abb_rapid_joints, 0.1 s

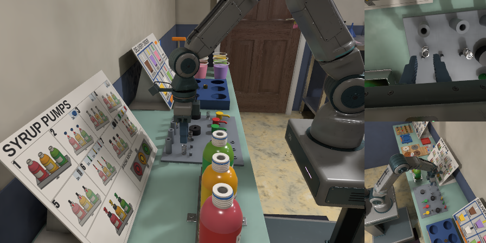R joints 10 30 25 109 -15 45 23, 533 98 872, 0 0 -100, -1 -100 0, 28. Torso joints 454. Camera 471 778 1265, 9 -89 -45, -100 -10 0
MoveAbsJ [10.2,30.0,24.7,108.5,-15.5,44.8,23.0], vmax, fine, tool0;
g_MoveTo 27.9;
Set_torso [454.4];

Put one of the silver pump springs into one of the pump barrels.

MoveAbsJ [9.9,30.7,24.2,108.9,-16.1,43.7,23.5], vmax, fine, tool0;
